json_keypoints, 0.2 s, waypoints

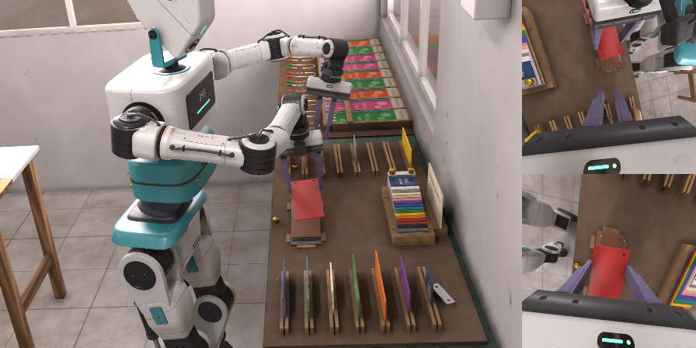R 394 101 107, 7 4 -100, 96 27 8, 79. L 413 259 203, -16 -20 -97, -98 -11 18, 22. Base. Camera 783 -1562 1039, -27 85 -46, 96 26 -7
{"right": {"points": [385.5, 96.4, 226.1, 346.4, 87.9, 102.6, 441.5, 115.1, 110.4]}, "left": {"points": [432.3, 283.6, 319.0, 392.7, 256.6, 206.9, 434.0, 261.3, 199.2]}, "base": [0.0, 0.0, 0.000]}

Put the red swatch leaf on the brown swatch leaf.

{"right": {"points": [387.8, 104.2, 220.0, 346.6, 95.0, 99.1, 433.4, 115.8, 100.9]}, "left": {"points": [406.4, 315.4, 316.9, 356.8, 293.7, 202.2, 438.8, 294.6, 196.0]}}
